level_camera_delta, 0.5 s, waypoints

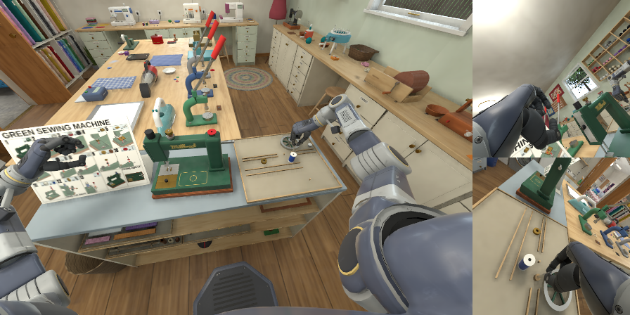R 292 544 545, 0 100 0, -99 0 15, 0, tips 15 38 124, 16 54 125, 7 44 65, -10 41 58, -21 40 53. L -451 351 322, 68 41 61, -29 91 -29, 12, tips 17 -28 106, 17 -66 108, 6 -43 74, -10 -40 66, -21 -39 59. Base. Head -11 50. Camera 624, 0 77 64, 100 0 0

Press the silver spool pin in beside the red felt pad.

R500494500t502514495i502486494m500501498r500501499l500501498 L500500500t500500500i500500500m500499499r500500500l500500499 B500500500
